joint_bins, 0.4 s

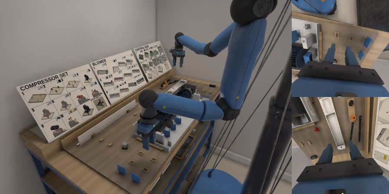R joints 24 38 65 0 -104 70, 603 -443 203, 0 0 -100, 100 -7 0, 51. L joints 37 -5 112 0 -107 -37, 337 406 121, 0 -1 -100, 1 100 -1, 34. Torso joints 806. Base. Camera -1 909 666, 50 -73 -46, -83 -56 -2

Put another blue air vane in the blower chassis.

128 128 128 128 128 128 138 160 150 104 128 130 96 92 128 128 128 128
